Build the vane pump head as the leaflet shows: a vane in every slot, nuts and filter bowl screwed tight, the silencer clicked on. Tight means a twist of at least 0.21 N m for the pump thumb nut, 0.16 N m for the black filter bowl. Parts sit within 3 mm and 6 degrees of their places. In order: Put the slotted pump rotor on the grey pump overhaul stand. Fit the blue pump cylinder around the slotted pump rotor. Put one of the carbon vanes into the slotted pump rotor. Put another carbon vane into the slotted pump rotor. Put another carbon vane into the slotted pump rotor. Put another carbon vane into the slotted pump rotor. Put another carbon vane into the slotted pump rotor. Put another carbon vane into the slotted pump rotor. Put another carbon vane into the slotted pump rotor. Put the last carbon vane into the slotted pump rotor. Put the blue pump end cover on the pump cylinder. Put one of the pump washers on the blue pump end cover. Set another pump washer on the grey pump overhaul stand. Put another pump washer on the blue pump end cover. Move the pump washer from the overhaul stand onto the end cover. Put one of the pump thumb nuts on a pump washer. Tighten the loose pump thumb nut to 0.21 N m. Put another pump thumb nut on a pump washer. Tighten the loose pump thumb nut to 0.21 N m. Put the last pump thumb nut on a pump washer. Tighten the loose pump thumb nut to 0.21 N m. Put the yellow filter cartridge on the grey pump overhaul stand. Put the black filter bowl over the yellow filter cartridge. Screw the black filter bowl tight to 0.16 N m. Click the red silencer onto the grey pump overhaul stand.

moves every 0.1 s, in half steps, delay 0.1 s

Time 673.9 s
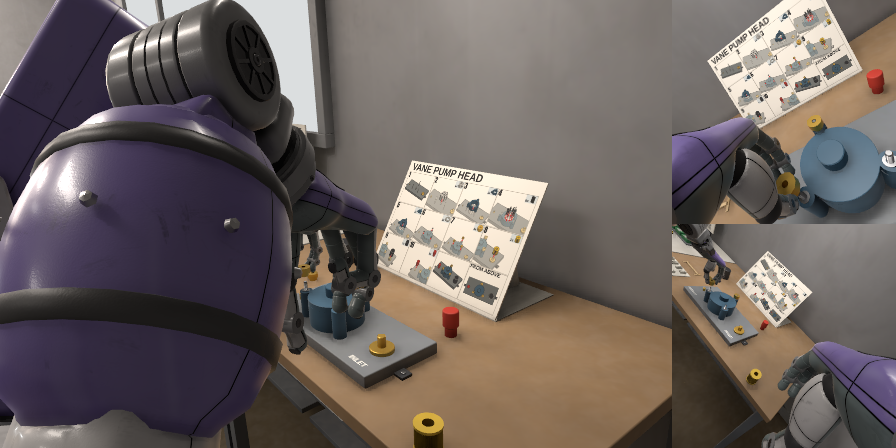C517 R494548342500600500559500581052t515513624i523580625m506581625r490540566e470553272 L475596487500600501428500431019t515471624i524437625m506436625r490457556e386553497

hold
hold
hold
L503500499503500497500
L503502499506500496500
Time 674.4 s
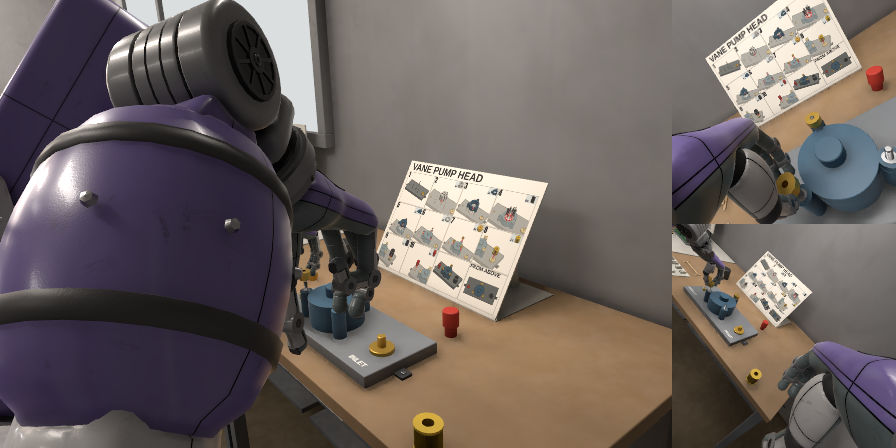C517 R494548342500600500559500581052t515513624i523580625m506581625r490540566e470553272 L475597487500600501428501431019t515471624i524437625m506436625r490457556e386553497

L501506498
L500510500
L500510500
L500508500
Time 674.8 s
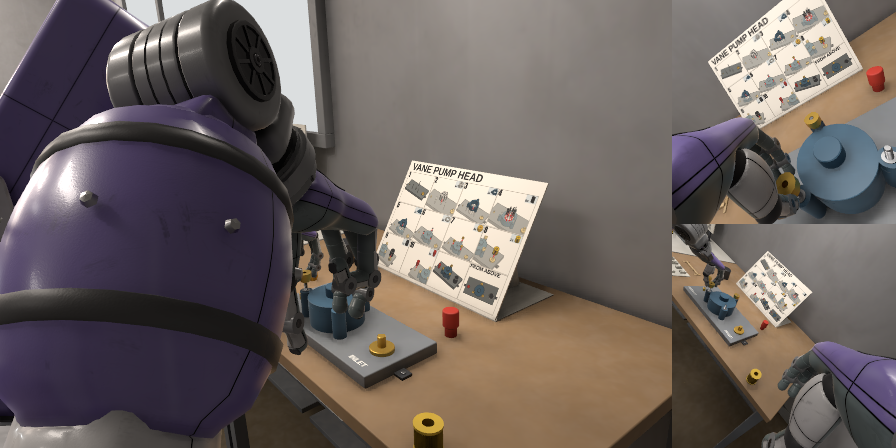C517 R494548342500600500559500581052t515513624i523580625m506581625r490540566e470553272 L476598487501600503428503431019t515471624i524437625m506436625r490457556e386554497

L501506498
L501506498
L500506500
L500508500
